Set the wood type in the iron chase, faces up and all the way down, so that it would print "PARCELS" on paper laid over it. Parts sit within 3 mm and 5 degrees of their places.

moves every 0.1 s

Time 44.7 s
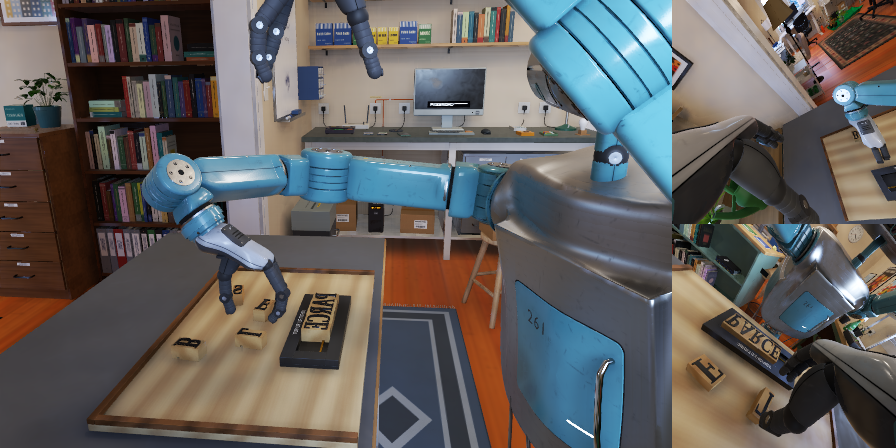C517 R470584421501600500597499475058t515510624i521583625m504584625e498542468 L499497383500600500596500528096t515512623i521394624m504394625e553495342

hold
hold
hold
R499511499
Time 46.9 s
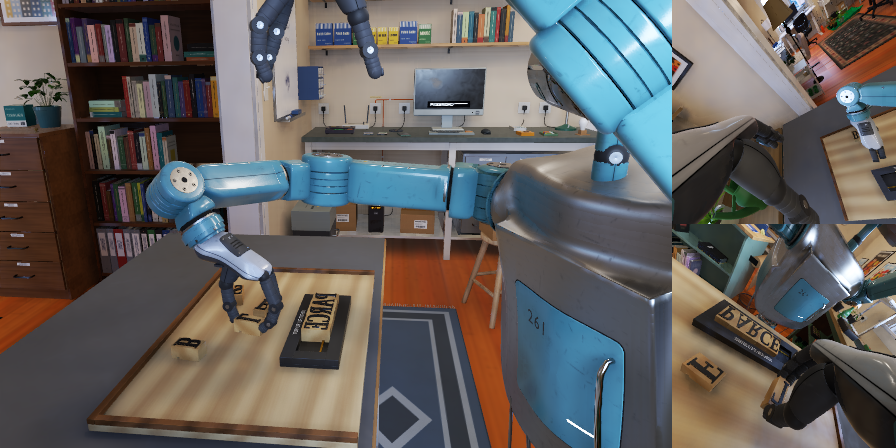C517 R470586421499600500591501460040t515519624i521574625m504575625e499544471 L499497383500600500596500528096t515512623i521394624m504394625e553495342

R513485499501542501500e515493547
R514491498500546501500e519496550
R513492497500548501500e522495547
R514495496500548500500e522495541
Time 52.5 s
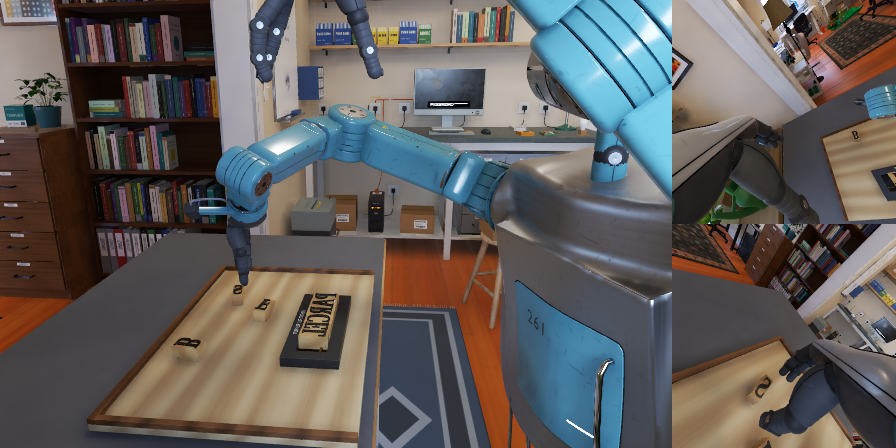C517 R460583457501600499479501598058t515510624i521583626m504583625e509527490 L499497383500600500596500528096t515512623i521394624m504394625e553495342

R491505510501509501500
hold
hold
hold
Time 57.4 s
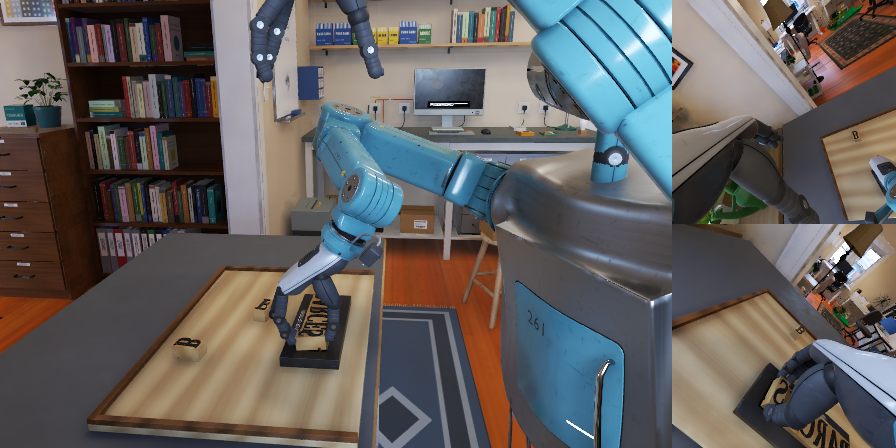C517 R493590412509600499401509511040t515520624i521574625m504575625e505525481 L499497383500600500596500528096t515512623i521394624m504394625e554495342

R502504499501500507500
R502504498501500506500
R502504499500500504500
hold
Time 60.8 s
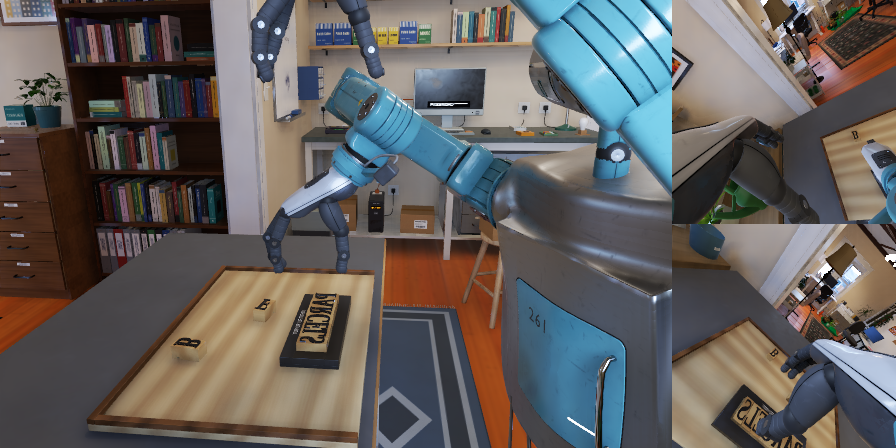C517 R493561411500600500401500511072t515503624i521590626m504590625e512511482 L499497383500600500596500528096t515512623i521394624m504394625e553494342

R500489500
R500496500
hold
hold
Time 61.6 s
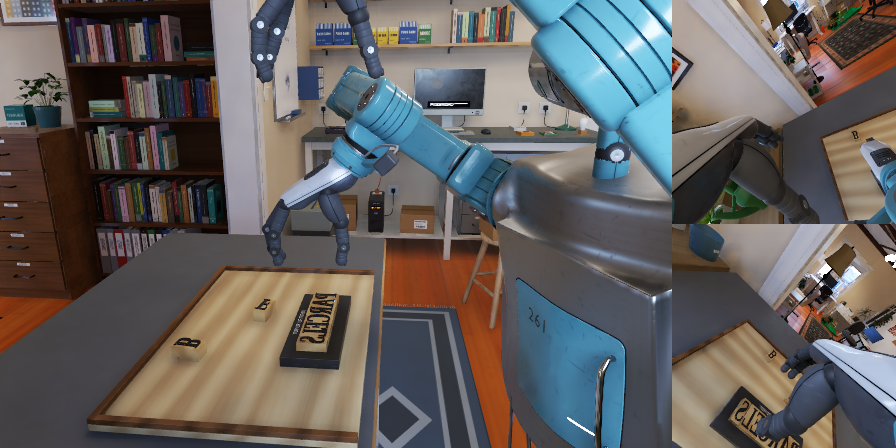C517 R493559411500600500401500511072t515503624i521590626m504590625e513510482 L499497383500600500596500528096t515512623i521394624m504394625e553494342

hold
hold
hold
hold
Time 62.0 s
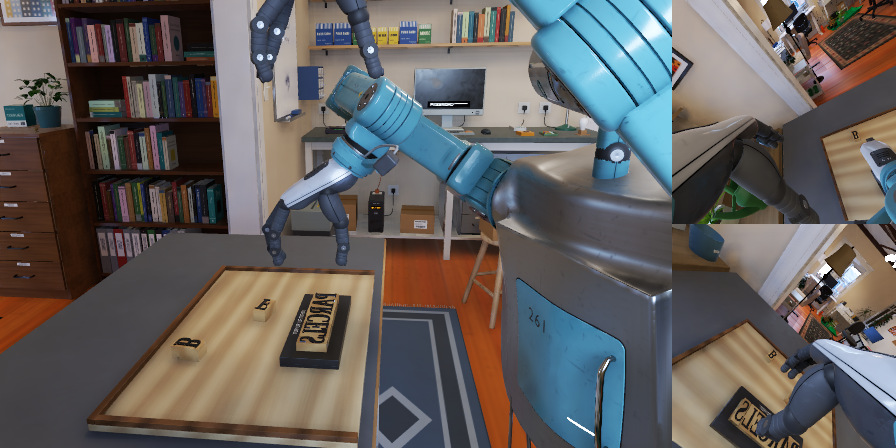C517 R493559411500600500401500511072t515503624i521590626m504590625e513510482 L499497383500600500596500528096t515512623i521394624m504394625e553494342

done
